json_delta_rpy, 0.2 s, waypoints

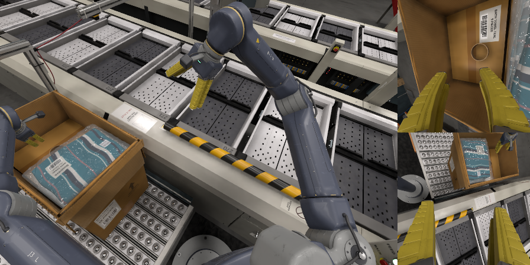R 569 41 603, 9 50 -86, 89 35 29, 110. L 774 709 281, 40 26 -88, -63 -62 -46, 67. Camera 124 141 1004, 55 -22 -81, -28 -96 7

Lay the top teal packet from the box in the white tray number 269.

{"right": {"position": {"x": 0.5, "y": -0.2, "z": -0.4}, "rotation": {"roll": 0.0, "pitch": -0.2, "yaw": 0.1}}, "left": {"position": {"x": 0.2, "y": -0.2, "z": -0.1}, "grip": 0.70}}
